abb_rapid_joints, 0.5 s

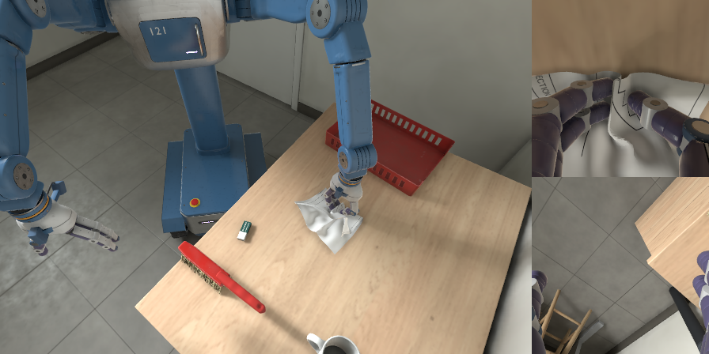R joints 123 0 64 0 -57 -90, 670 -225 199, 2 0 -100, 0 100 0, 126, tips 0 -75 146, 12 74 147, -12 74 147. L joints 113 28 79 -19 -32 -156, 554 419 18, 0 0 -100, 82 57 0, 11, tips 0 15 145, 12 -12 145, -12 -15 145. Torso joints 590. Camera 996 153 799, -60 6 -80, 13 99 -2
T_ROB_R: MoveAbsJ [123.1,0.0,63.9,0.1,-56.7,-90.1], vmax, fine, tool0;
T_ROB_R: g_MoveTo 126.1;
T_ROB_R: Set_thumb [0.0,-74.9,145.6];
T_ROB_R: Set_index [11.5,73.6,146.7];
T_ROB_R: Set_middle [-11.5,73.6,146.7];
T_ROB_L: MoveAbsJ [112.7,28.0,78.8,-18.7,-31.7,-155.7], vmax, fine, tool0;
T_ROB_L: g_MoveTo 11.2;
T_ROB_L: Set_thumb [0.0,15.0,144.8];
T_ROB_L: Set_index [11.5,-11.8,145.3];
T_ROB_L: Set_middle [-11.5,-14.8,145.3];
Set_torso [589.6];

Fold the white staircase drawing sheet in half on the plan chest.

T_ROB_L: MoveAbsJ [115.0,28.7,80.3,-20.8,-32.5,-154.3], vmax, fine, tool0;
T_ROB_L: g_MoveTo 0.0;
T_ROB_L: Set_thumb [0.0,6.6,141.7];
T_ROB_L: Set_index [11.5,-6.7,144.0];
T_ROB_L: Set_middle [-11.5,-8.7,144.2];
